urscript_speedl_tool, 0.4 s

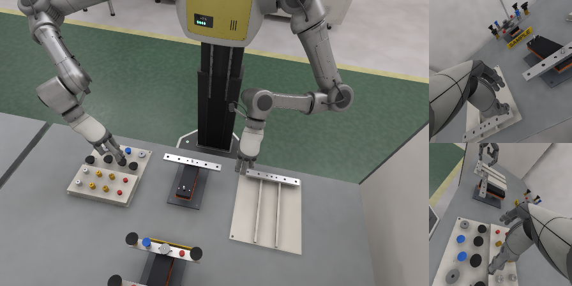R -333 728 504, 0 100 0, 83 0 -55, 104, tips 9 -10 133, 26 112 135, 6 113 135, -11 43 72. L 137 753 477, 0 100 0, 19 0 98, 40, tips 14 -23 134, 26 -79 135, 7 -78 135, -11 -44 71. Base. Camera 860, 4 80 60, 100 -5 0

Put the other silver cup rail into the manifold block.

speedl(in_tool([0.000, 0.001, 0.000, 0.00, 0.00, 0.00]), a=5) # right
rq_move(0) # right
set_thumb([0.000, 0.000, 0.000]) # right
set_index([0.000, 0.000, 0.000]) # right
set_middle([0.000, 0.000, 0.000]) # right
set_ring([0.000, 0.000, 0.000]) # right
speedl(in_tool([-0.212, 0.026, 0.019, 0.00, 0.00, 0.03]), a=5) # left
rq_move(157) # left
set_thumb([0.000, 0.000, 0.000]) # left
set_index([0.000, 0.000, 0.000]) # left
set_middle([0.000, 0.000, 0.000]) # left
set_ring([0.000, 0.000, 0.000]) # left
set_base([0.000, 0.000, 0.000])
